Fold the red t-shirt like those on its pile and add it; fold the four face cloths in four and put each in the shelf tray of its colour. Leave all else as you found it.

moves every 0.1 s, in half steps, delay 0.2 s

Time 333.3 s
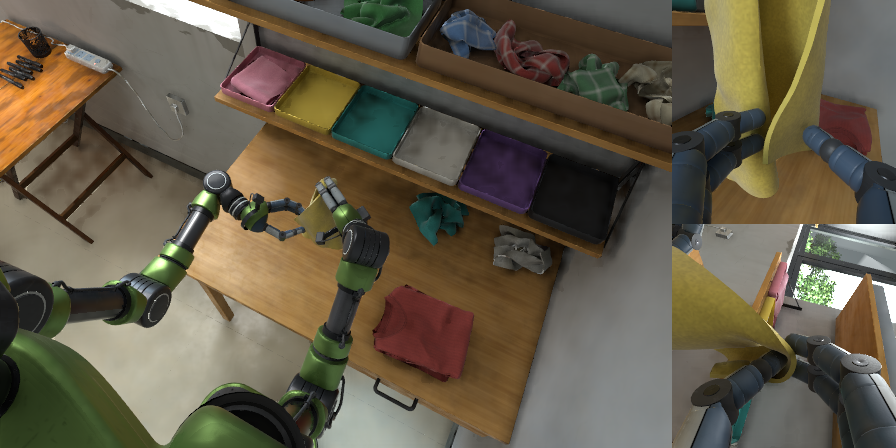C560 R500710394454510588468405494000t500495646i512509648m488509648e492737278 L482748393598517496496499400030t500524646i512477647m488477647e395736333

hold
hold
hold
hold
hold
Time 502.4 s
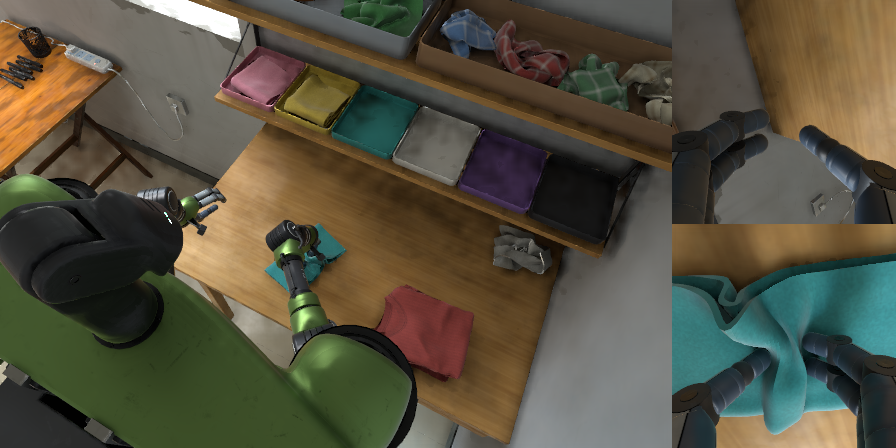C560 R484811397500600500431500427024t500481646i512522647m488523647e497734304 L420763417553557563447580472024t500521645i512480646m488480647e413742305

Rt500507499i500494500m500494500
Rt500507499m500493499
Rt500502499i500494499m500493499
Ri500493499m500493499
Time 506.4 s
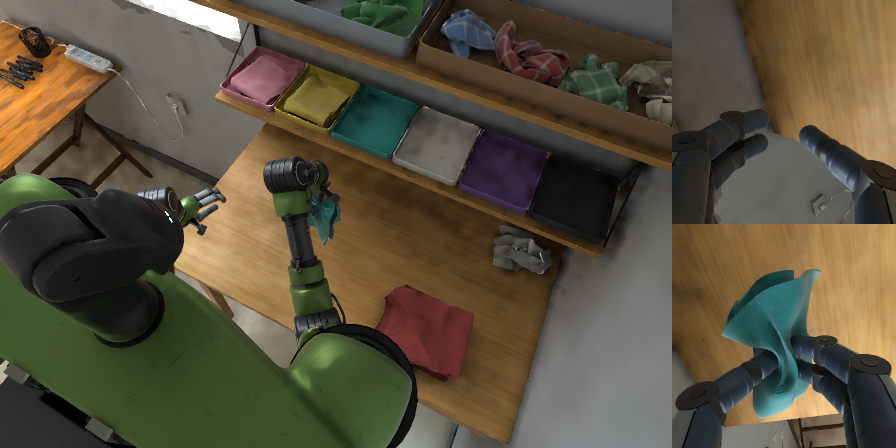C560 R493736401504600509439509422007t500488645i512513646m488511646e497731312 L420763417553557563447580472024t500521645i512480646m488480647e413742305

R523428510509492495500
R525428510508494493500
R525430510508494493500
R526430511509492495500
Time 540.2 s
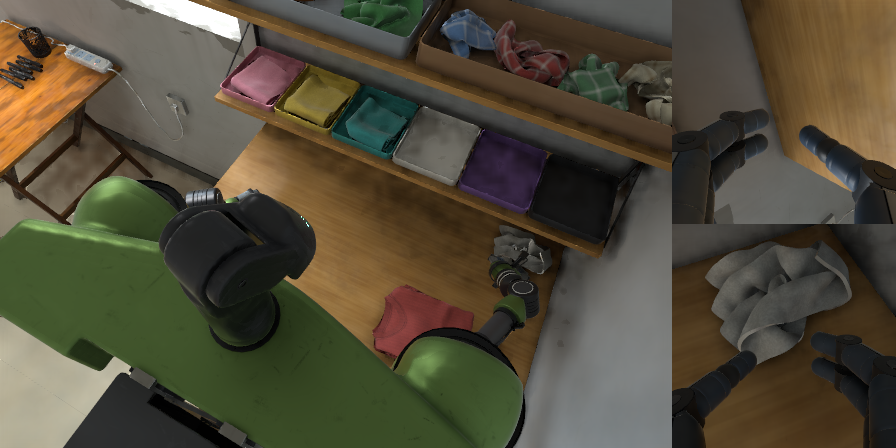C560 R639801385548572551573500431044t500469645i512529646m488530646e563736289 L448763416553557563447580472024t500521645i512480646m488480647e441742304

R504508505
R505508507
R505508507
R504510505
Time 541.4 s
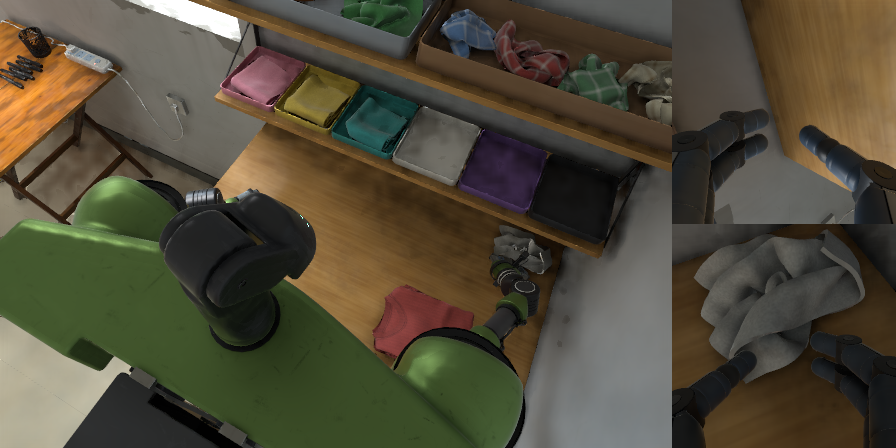C560 R642807388547572551572502431044t500469645i512529646m488530646e569732295 L448763416553557563447580472024t500521645i512480646m488480647e441742304

R505508507
R506508504
hold
hold
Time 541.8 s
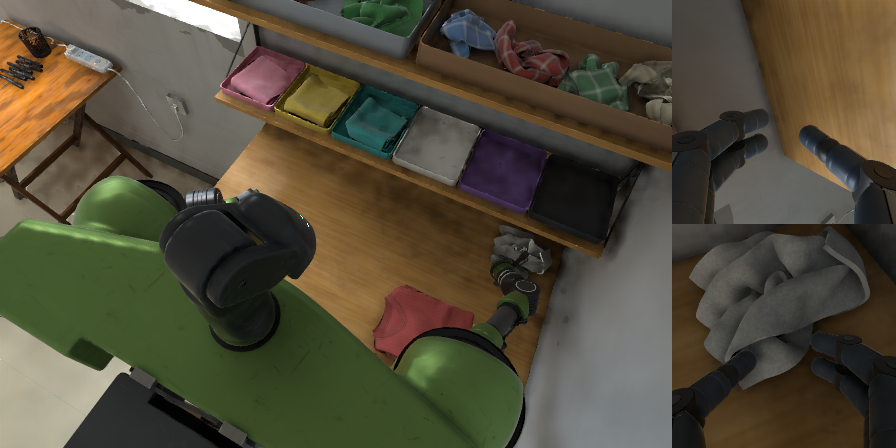C560 R643809390547572551572502431044t500469645i512529646m488530646e572731297 L448763416553557563447580472024t500521645i512480646m488480647e441742304

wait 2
Rt500504500i500496500m500496500
Rt500505500m500495500
Ri500495500
Rt500505500i500496500m500495500
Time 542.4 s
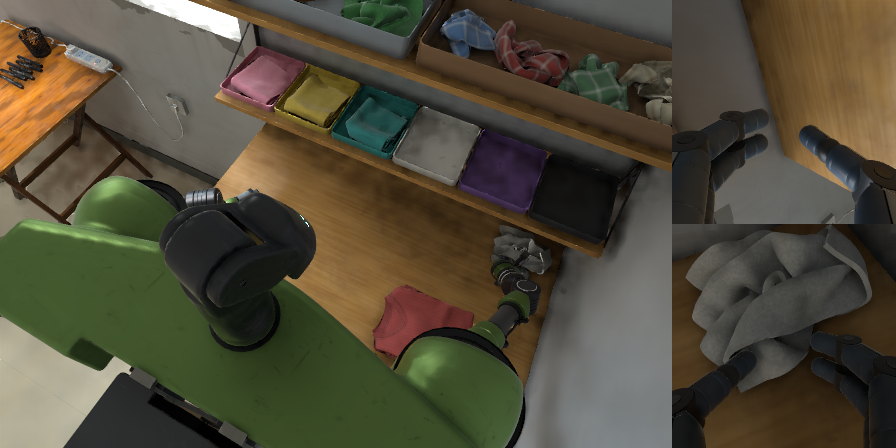C560 R644809390547572551572502431042t500470645i512529646m488529646e573730298 L448763416553557563447580472024t500521645i512480646m488480647e441742304

Rt500505500i500496500m500495500
Rt500505500i500496500
Rt500505500i500496500m500496500
Rt500505500i500496500m500496500
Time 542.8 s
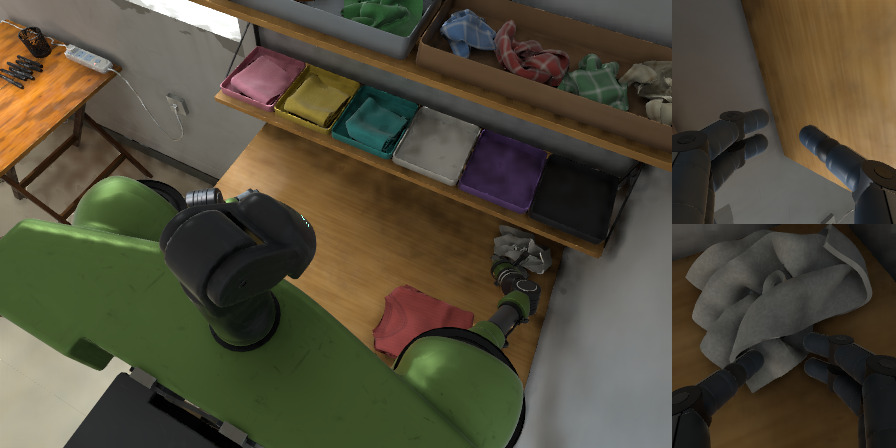C560 R644810390547572551572502431030t500476645i512523646m488523646e573730298 L448763416553557563447580472024t500521645i512480646m488480647e441742304

Rt500505500i500496500m500496500
Rt500505500i500496500m500496500
Rt500505500i500496500m500496500
Rt500505500i500496500m500495500
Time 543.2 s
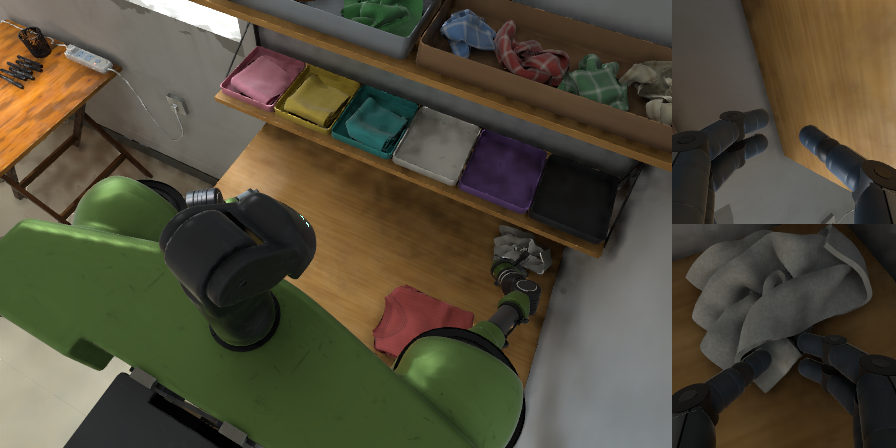C560 R644810390547572551572502431019t500482645i512519646m488518646e573730298 L448763416553557563447580472024t500521645i512480646m488480647e441742304

Rt500505500i500496500m500495500
Rt500505500i500496500m500495500
Rt500505500i500495500m500495500
Rt500505500i500495500m500495500
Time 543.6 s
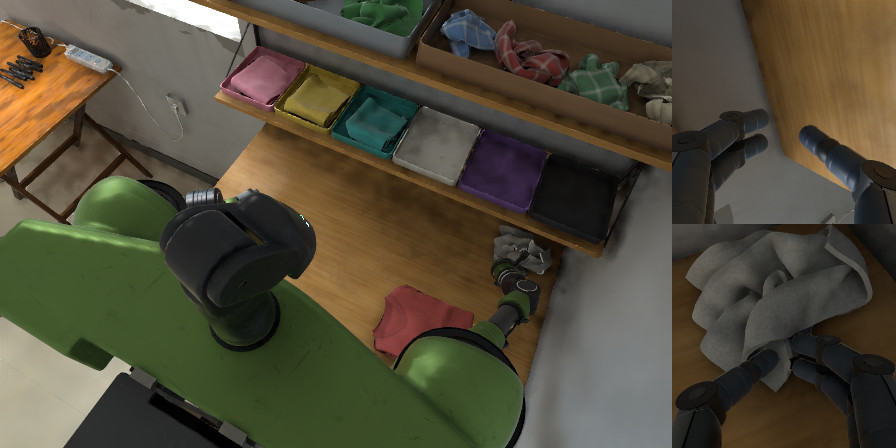C560 R644810390547572551572502431009t500488645i512514646m488513646e573730298 L448763416553557563447580472024t500521645i512480646m488480647e441742304

Rt500505500i500495500m500495500
Rt500506500i500494500m500494500
Rt500503499i500493499m500494499
Ri500492499m500493499
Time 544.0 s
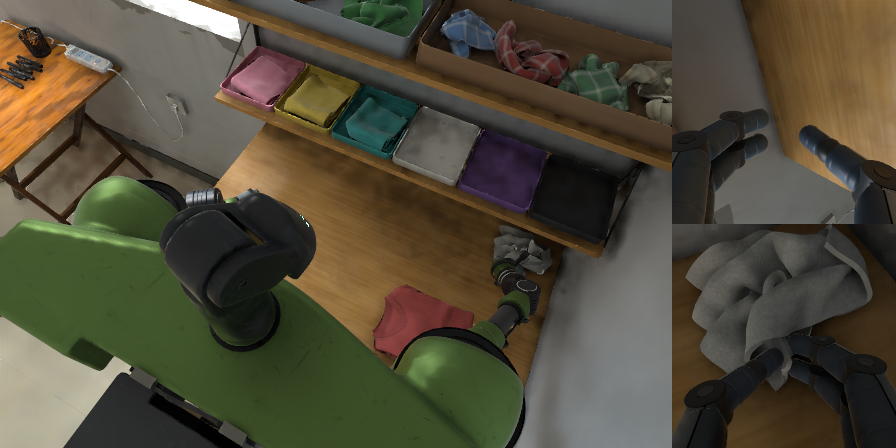C560 R644810390547572551572502431002t500491646i512512647m488509647e573730298 L448763416553557563447580472024t500521645i512480646m488480647e441742304

Rt500505498i500495498m500497499
Rt500512495i500492496m500493497
Rt500519491i500487494m500488494
Rt500522488i500483492m500485492
hold
Rt500521489
hold
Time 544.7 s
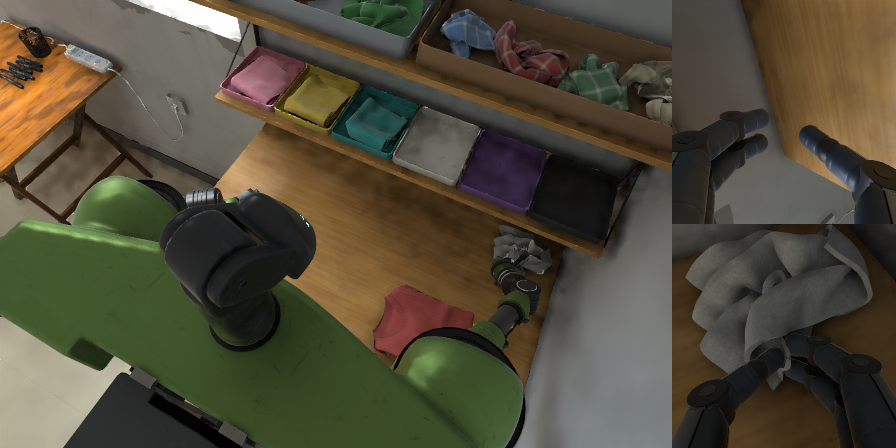C560 R644810390547572551572502431000t500493646i512510648m488506647e573730298 L448763416553557563447580472024t500521645i512480646m488480647e441742304

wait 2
R497484499
R496466500501498497500
R489444500502496495500
R483426500504494494500
R470420501505490492500
R461422504509488490500
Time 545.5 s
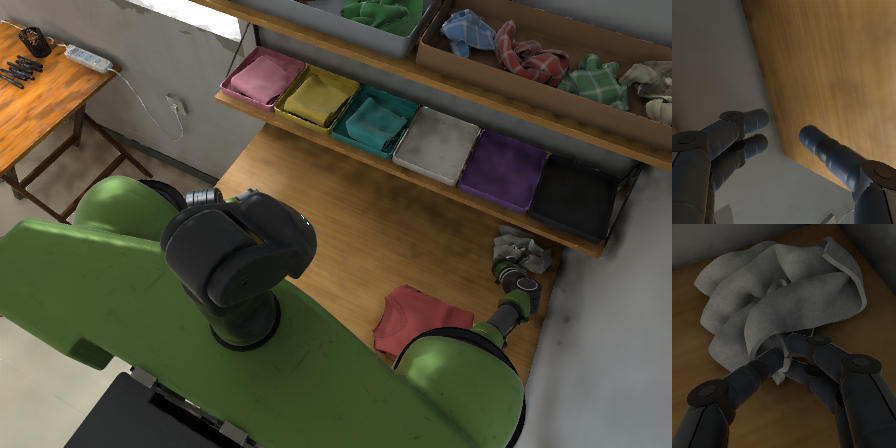C560 R643805390548571552573502431000t500493646i512510648m488506647e570732296 L448763416553557563447580472024t500521645i512480646m488480647e441742304

R447432508511484489500
R438440511512482491500
R429448515512482493500
R425456516510482494500
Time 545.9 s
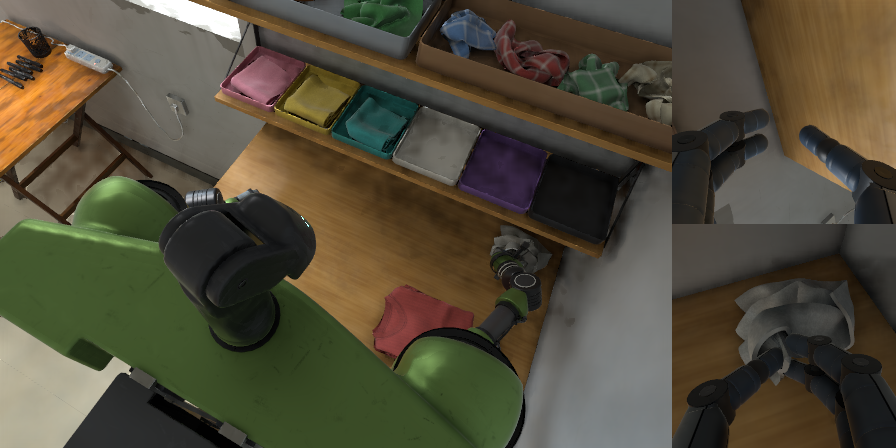C560 R638792391548566558577501436000t500493646i512510648m488506647e563736290 L448763416553557563447580472024t500521645i512480646m488480647e441742304

R422460515510484494500
R420462514510482492500
R420460514512482491500
R419460512512482493500
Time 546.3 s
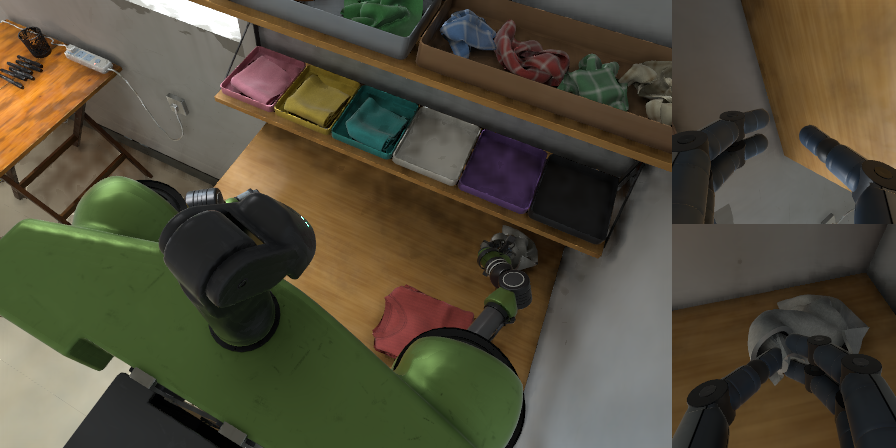C560 R625784394544561566583501444000t500493646i512510648m488506647e556739286 L448763416553557563447580472024t500521645i512480646m488480647e441742304

R420460509511482496500
R422458504511480496500
R421458501511478496500
R419460497511478496500
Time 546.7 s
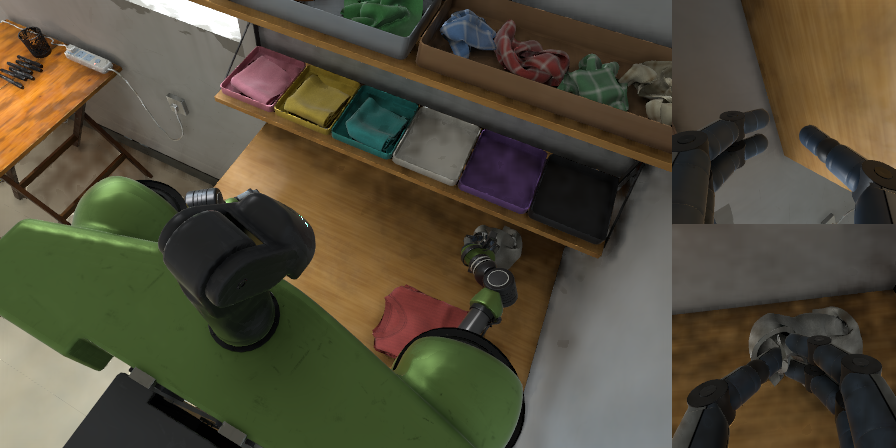C560 R611778396539555574588501453000t500493646i512510648m488506647e549741281 L448763416553557563447580472024t500521645i512480646m488480647e441742304

R420462492511478496500
R419462491509478496500
R421460490510478498500
R422460492510478498500
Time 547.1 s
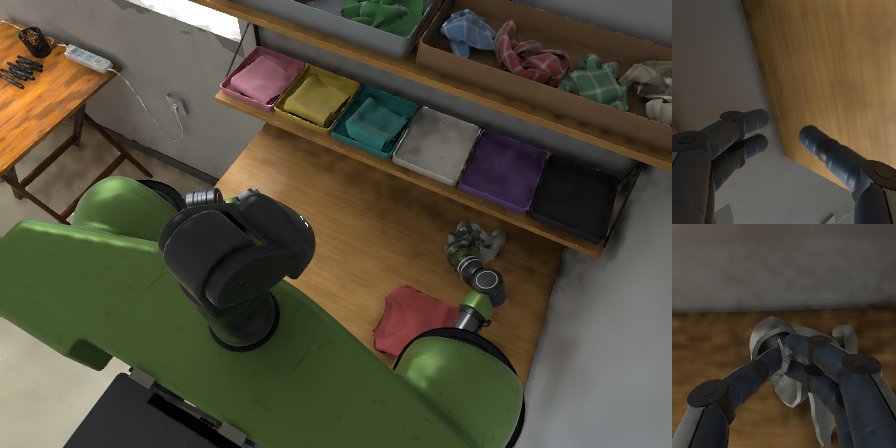C560 R598771396531549582593501464000t500493646i512510648m488506647e544742276 L448763416553557563447580472024t500521645i512480646m488480647e441742304

R422458492512478498500
R424456493512478498500
R426452492512478498500
R429448495512478498500
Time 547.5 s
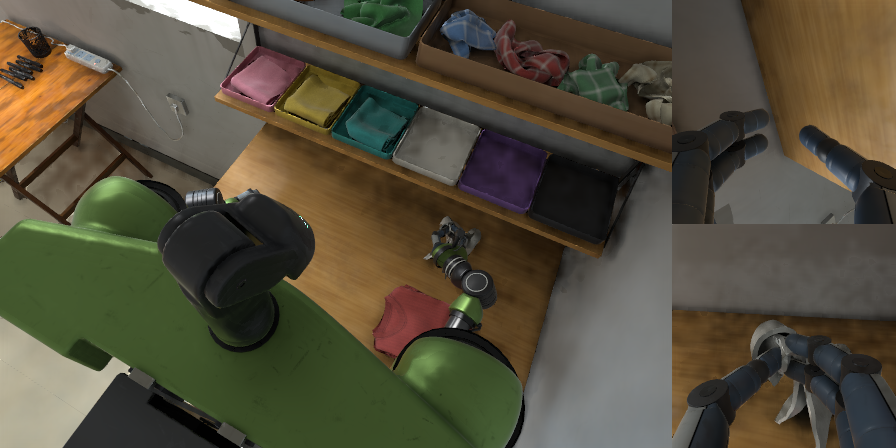C560 R584764395521544588597501476000t500493646i512509648m488506647e540743271 L448763416553557563447580472024t500521645i512480646m488480647e441742304

R431444494512478498500
R433442494511478500500
R435438493511480500500
R438438494511480500500
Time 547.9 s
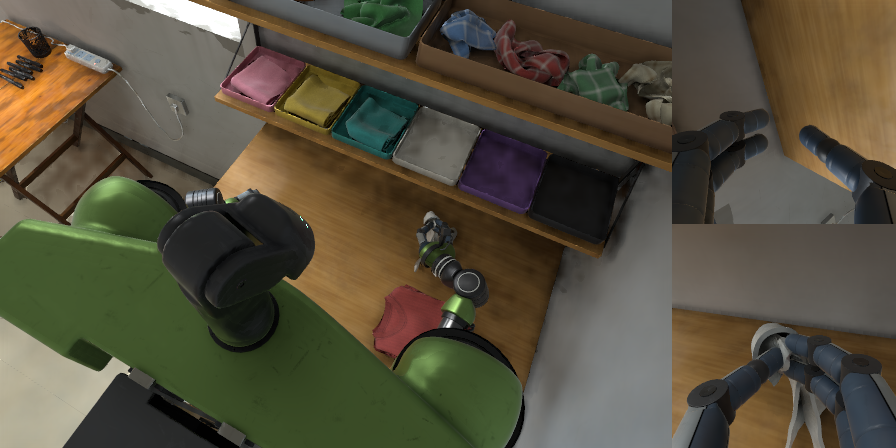C560 R571755395510538592599501489000t500493646i512509648m488506647e538743268 L448763416553557563447580472024t500521645i512480646m488480647e441742304

R440436495511480500500
R443432496511480500500
R446430499511480500500
R449428502511480500500
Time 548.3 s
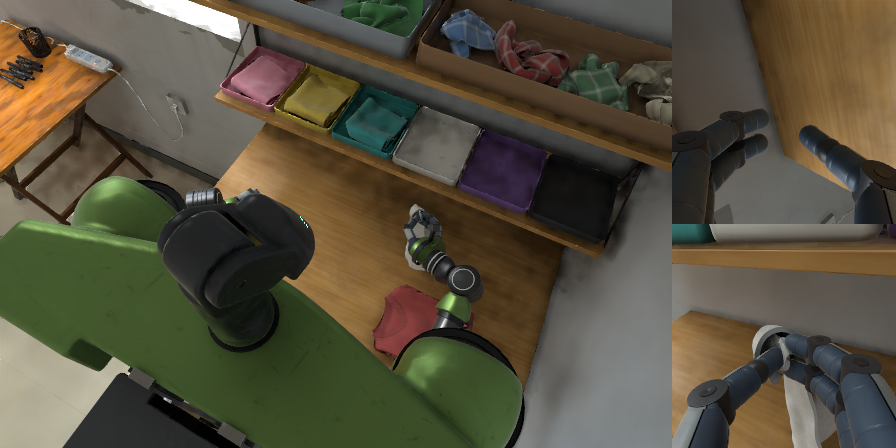C560 R561745394499532595600501500000t500493646i512509648m488506647e537743267 L448763416553557563447580472024t500521645i512480646m488480647e441742304

R453426507511478500500
R456424515511478500500
R460422520509480501500
R464422523507482502500
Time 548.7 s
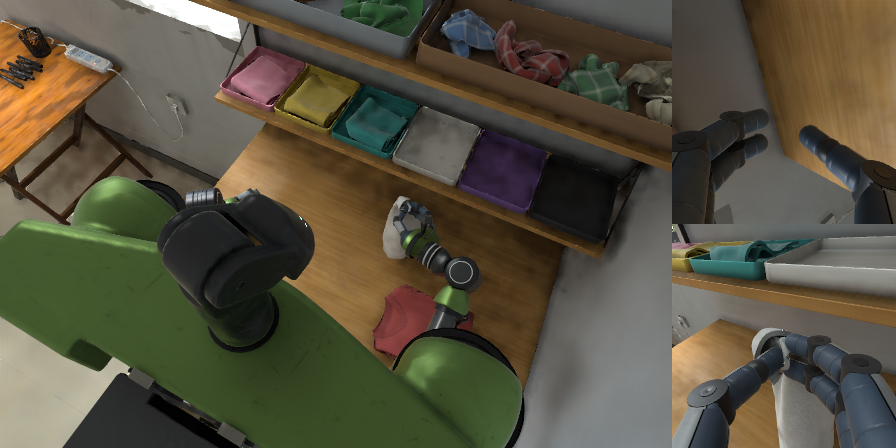C560 R551733394488526596599501512000t500493646i512509648m488506647e538743269 L448763416553557563447580472024t500521645i512480646m488480647e441742304

R466420524507482502500
R469420525507482502500
R473418525507484502500
R476422526507484502500
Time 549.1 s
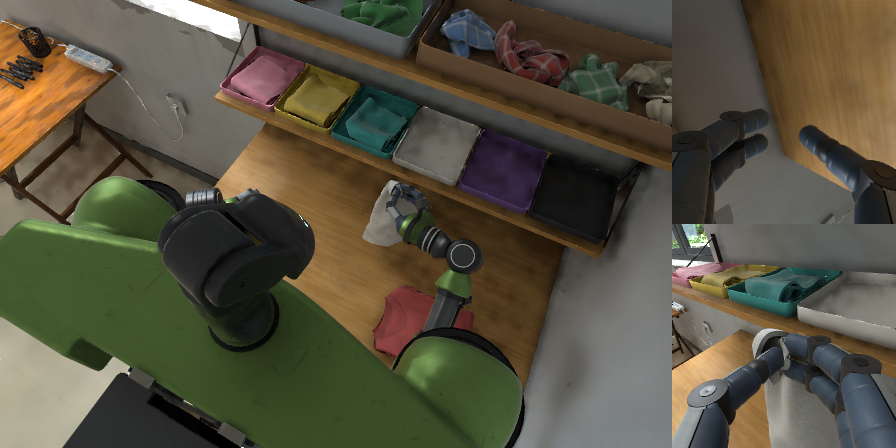C560 R545720398477522595597500523000t500493646i512509648m488506647e542742277 L448763416553557563447580472024t500521645i512480646m488480647e441742304

R482432524507486502500
R488448520505490502500
R494468511503494501500i500484493
hold
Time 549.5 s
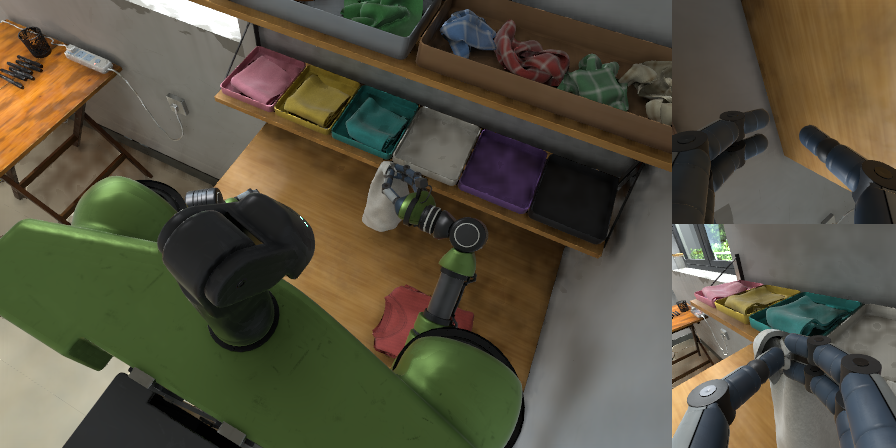C560 R540707403468518593595500532000t500493646i512509648m488506647e546740288 L448763416553557563447580472024t500521645i512480646m488480647e441742304

hold
hold
hold
hold
